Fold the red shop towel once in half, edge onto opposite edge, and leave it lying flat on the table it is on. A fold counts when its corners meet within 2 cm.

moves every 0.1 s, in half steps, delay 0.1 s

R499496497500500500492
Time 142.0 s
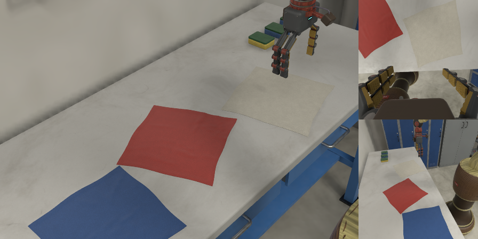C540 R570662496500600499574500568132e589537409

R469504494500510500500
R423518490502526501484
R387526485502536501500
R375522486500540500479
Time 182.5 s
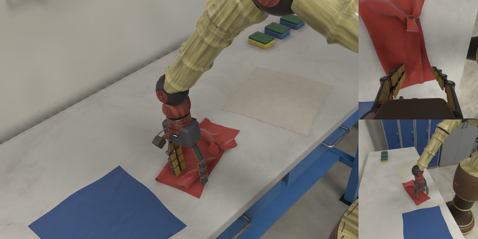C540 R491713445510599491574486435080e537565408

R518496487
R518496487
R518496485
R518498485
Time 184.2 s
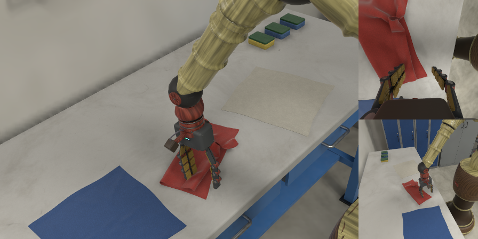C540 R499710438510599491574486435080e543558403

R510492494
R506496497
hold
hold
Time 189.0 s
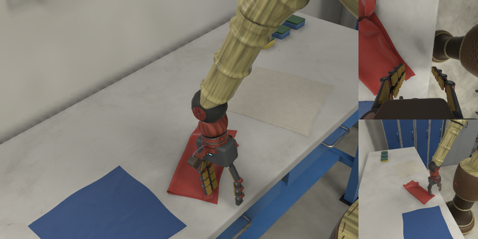C540 R512711425510599491574486435080e548553397

R502482501
R502482501
R499482502
R498480504
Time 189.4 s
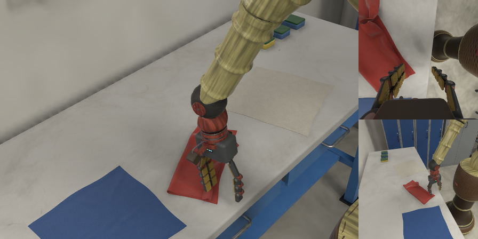C540 R512708425510599491574486435080e550551396

R494476506
R494476506
R497484505
hold
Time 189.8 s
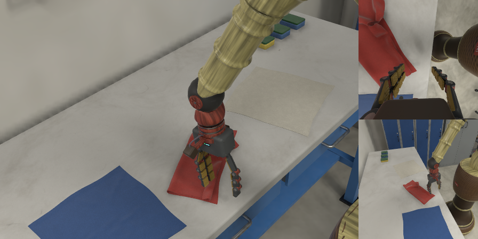C540 R510704426510599491574486435080e551549395

hold
hold
R495498502500486500500
R486500504500472500500
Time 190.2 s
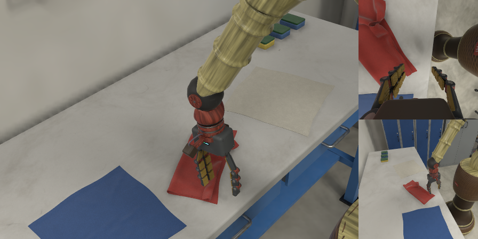C540 R510704426511599491577486437080e550550395

R483504506500466500500
R483508506500466500500
R484510507500466500500
R486514504500468500500
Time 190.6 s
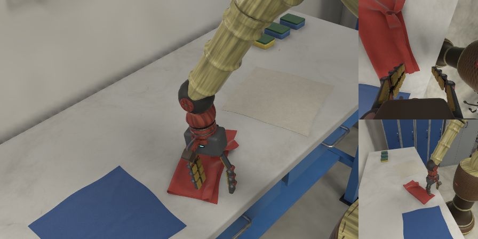C540 R505706428513599494590486458080e546552395

R492524502502476501500
R496530503502486501500
R503526499
R508516498
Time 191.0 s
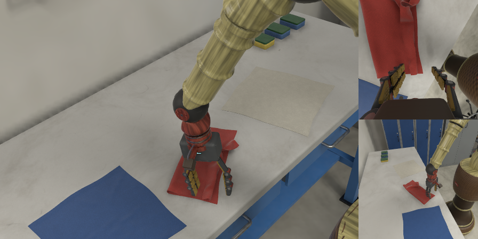C540 R504711428514599496594486469080e543555396

R514504496
R519498495
R519496495
R519496495
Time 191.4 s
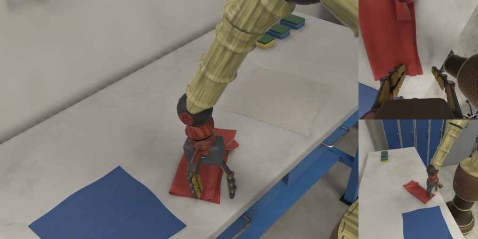C540 R506713427514599496594486469080e543556397

R516498495
R517498494
R519496495
R519494495
